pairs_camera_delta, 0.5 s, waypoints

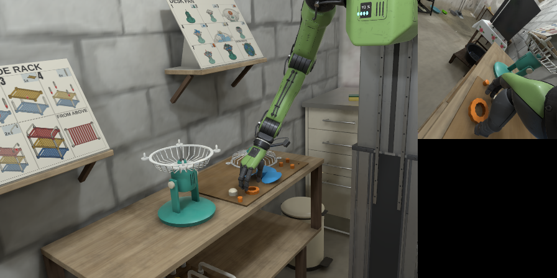R 162 168 1435, -5 92 39, -68 25 -68, 70, tips 15 4 125, 23 89 126, 6 89 125, -10 40 66. Base. Camera 613, -7 -96 -27

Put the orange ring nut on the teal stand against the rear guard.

position x=+3 y=+21 z=+5 rotation rx=+0.1 ry=+1.9 rz=+0.6 thumb thumb_x=+0 thumb_y=+0 thumb_z=+0 index index_x=+0 index_y=+0 index_z=+0 middle middle_x=+0 middle_y=+0 middle_z=+0 ring ring_x=+0 ring_y=+0 ring_z=-1 | base forward=+0 left=+0 turn_left=+0.0
